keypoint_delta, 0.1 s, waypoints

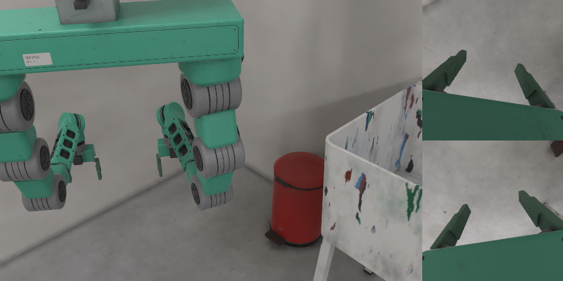R -159 935 1221, 0 100 0, 99 0 12, 104. L -523 981 1253, 0 100 0, 99 0 12, 104. Base. Camera 1432, -2 55 84, 100 3 0

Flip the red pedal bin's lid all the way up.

R500508500 L500508500500500500500500500 B500500500
